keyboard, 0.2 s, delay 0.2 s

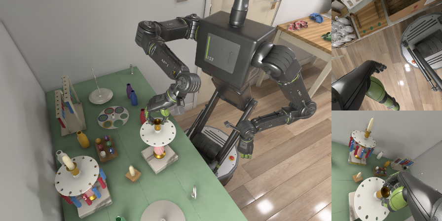R -39 602 509, -1 100 1, -99 -1 13, 24, tips 14 27 124, 24 68 125, 6 65 125, -10 42 56, -22 42 51. L 439 932 616, 60 62 50, 31 -76 58, 96, tips 15 12 123, 21 -106 124, 4 -106 125, -13 -107 122, -28 -104 102. Base. Camera 1630, -1 73 69, 100 1 0

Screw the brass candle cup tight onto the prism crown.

R> x2 thumb -2 -8 1 index 1 7 2 middle 0 6 2
